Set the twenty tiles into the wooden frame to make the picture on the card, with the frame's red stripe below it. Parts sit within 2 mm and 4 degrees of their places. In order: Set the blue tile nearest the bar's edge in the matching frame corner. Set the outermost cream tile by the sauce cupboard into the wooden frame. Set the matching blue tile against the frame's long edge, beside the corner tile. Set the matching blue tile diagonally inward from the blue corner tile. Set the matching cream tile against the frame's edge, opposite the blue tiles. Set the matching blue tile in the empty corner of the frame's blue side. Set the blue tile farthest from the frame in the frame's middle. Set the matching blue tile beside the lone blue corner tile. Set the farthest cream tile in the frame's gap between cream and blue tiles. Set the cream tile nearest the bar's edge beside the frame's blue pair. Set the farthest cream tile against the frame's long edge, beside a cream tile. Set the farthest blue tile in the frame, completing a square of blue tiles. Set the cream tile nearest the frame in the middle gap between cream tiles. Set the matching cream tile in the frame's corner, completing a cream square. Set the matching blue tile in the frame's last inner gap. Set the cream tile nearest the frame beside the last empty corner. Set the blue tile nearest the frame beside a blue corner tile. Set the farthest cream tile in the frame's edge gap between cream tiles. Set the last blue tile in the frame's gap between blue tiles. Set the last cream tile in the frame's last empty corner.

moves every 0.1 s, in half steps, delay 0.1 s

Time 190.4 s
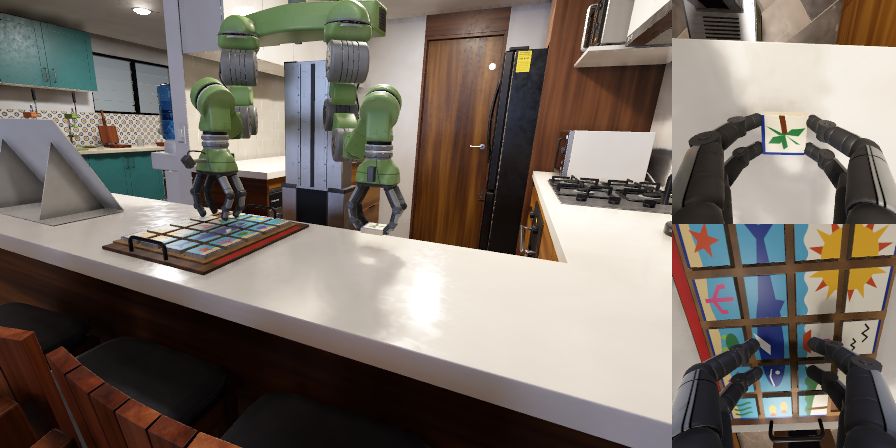C515 R429551464501600501412501547053t519466646i518534646m482534646r482466646e423500540 L519554446501600502587500451046t518531646i518469646m482469646r482531646e510514520

R426492540501504502500 L396498484499538503500
R423492542501504502500 L398498490499538503500
R422492545e478506532 L397498497498538501500
R422492545503504501500e478510530 L398498506498536501500
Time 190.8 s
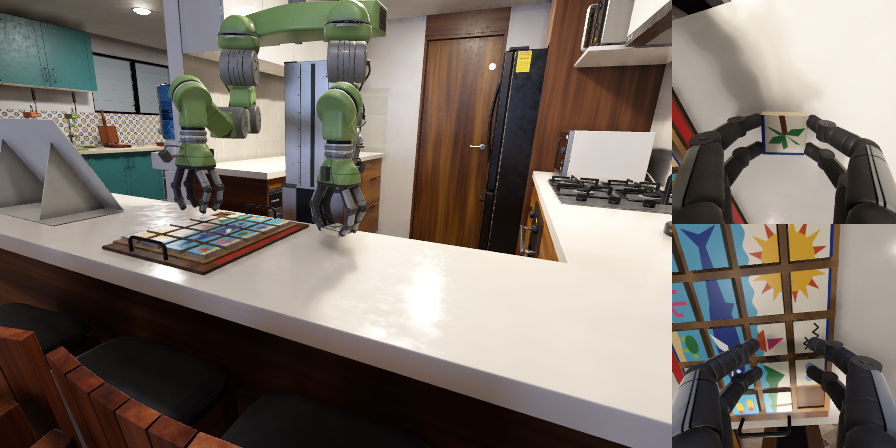C515 R414549472501600500413501549053t519466646i518534646m482534646r482466646e418501548 L497554443501600502571500430046t518531646i518469646m482469646r482531646e506513517

R424490544 L399498510499536503500
R426490543501504502500 L403496514499538503500
R427492545501504502500 L408498521501538502500
R428494544500504500500 L409498532500538500500
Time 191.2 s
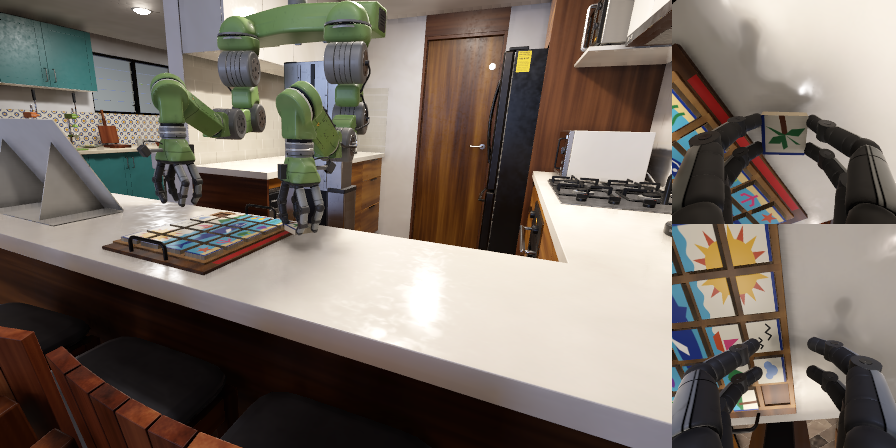C515 R399547480501600501414500552053t519466646i518534646m482534646r482466646e414501554 L477554446501600502550501414046t518531646i518469646m482469646r482531646e501513516

R428492544500504500500 L411498538499538503500
R429492545501504502500 L413498546499536503500
R429492545503504501500 L415498549501536502500e482492513
R428492544503504501500 L418498554500538500500
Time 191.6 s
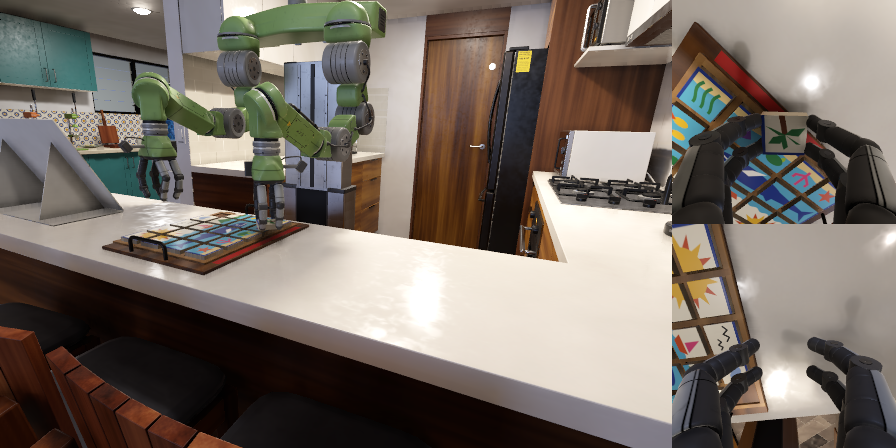C515 R384546489501600501416501554053t519466646i518534646m482534646r482466646e411500559 L459554455501600501526501403046t518531646i518469646m482469646r482531646e497513518

R428490544501504502500 L423500559501538502500
R429492545501504502500 L426502566501538502500
R432490542501504502500 L425496574499536503500
R441492534 L428496581498536501500
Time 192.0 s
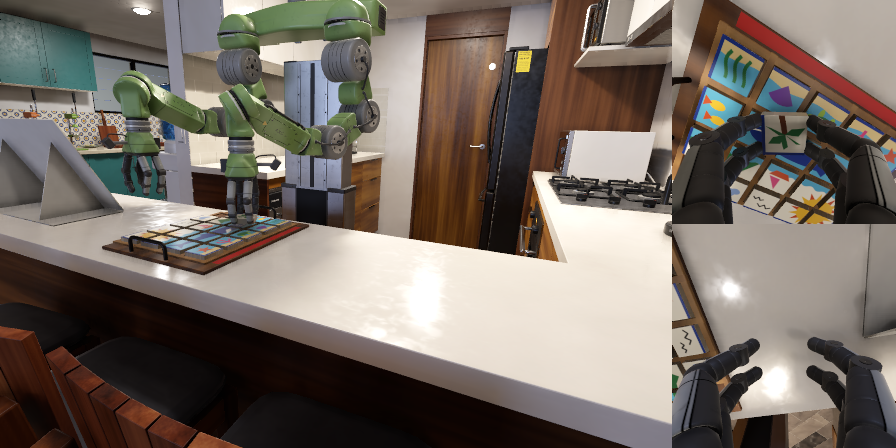C515 R369544498501600501417500556053t519466646i518534646m482534646r482466646e408500561 L443554468502600500499500400046t518531646i518469646m482469646r482531646e494512522

R455494525500502500500 L432496588498538501500
R474494516 L436498595496538500500
R491496508 L438500599494536501500
L446502592491532501500
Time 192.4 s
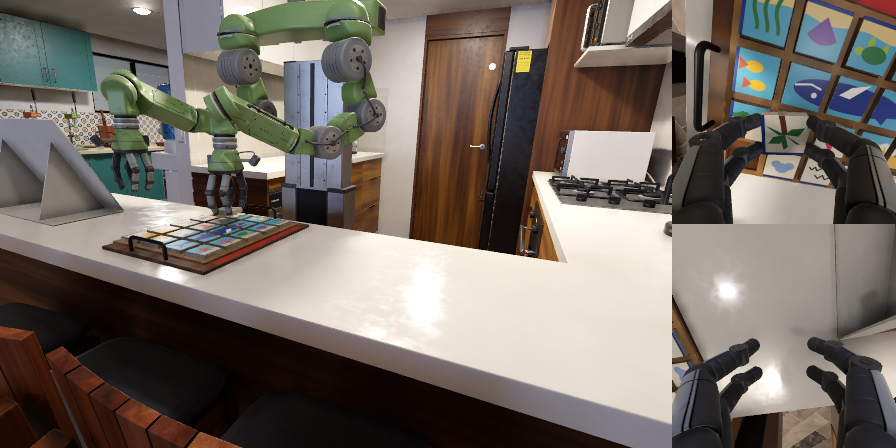C515 R362543501502600501418501557053t519466646i518534646m482534646r482466646e406499562 L428554487502600496473497404046t518531646i518469646m482469646r482531646e493513527

L455500579490528499500
Re499530494 L468500559490520499500
Re499530494 L480500540493512500500
Re497526495 L493502523e498500504
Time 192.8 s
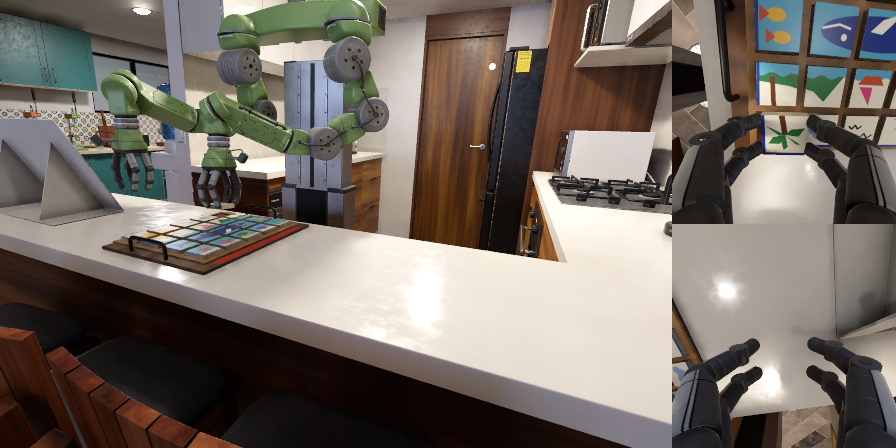C515 R362543501501600501418500557053t519466646i518534646m482534646r482466646e406500561 L421554500502599489458490410046t518531646i518469646m482469646r482531646e491514531

hold
L504500502
R503496501
hold
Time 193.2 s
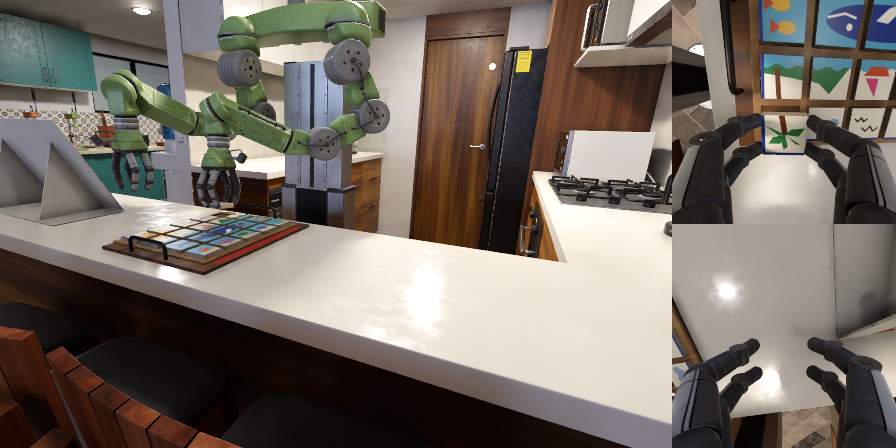C515 R362543501501600501418500557053t519466646i518534646m482534646r482466646e406503561 L421555501501599489458490410046t518531646i518469646m482469646r482531646e491514531

hold
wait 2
R504498500 L504500500
hold
hold
